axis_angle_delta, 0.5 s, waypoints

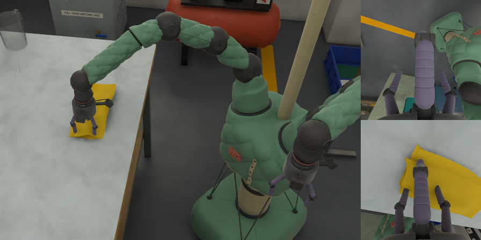R 621 -434 837, 4 -6 -100, 25 -97 7, 72. L 369 302 1045, 0 0 -100, 0 -100 0, 102. Camera 1048 569 2027, -46 -50 -73, -77 64 4

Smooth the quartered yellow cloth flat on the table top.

right position: 0.1 0.0 -0.3; rotation: 0.75 0.66 -0.01 3.8; gripper: 7.5
left position: 0.0 0.0 0.0
